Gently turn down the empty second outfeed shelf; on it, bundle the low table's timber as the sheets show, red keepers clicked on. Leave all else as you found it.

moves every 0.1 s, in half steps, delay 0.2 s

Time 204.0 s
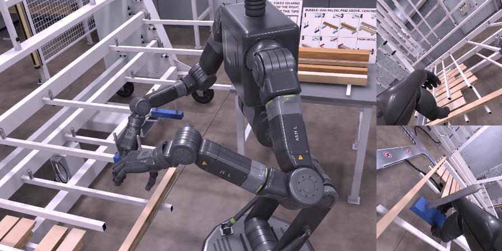C533 R415755580482598506465499406031t516523624i524569626m507569625r490543556l478542551e494699644 L445685464467594508590534474060t515491624i521416625m504416625r488415622l473413609e551683443

Rt500495500m500507500r500498507l501498505
Rl500500504
Ri499501500r500500504l500500502
Rr500500502l500500502
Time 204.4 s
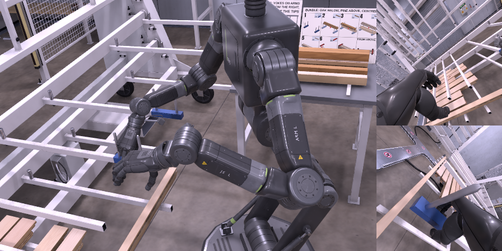C533 R415754580482598506465499406045t516517624i524576626m507577625r490541560l478540554e494699644 L445685464467594508590534474060t515491624i521416625m504416625r488415622l473413609e551683443

R502488501r500500502
R502466501
R500436500r500500502l501500501e498494510
R500408500e491490514
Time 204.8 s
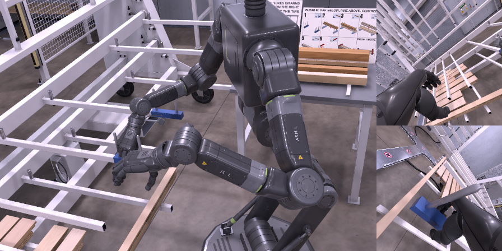C533 R416753580482598506465499406047t515516624i523577626m507578625r490541565l478540558e494699644 L445685464467594508590534474060t515491624i521416625m504416625r488415622l473413609e551683443

R500388500498500499500
R498378504l500499501
R498376508
R499380517
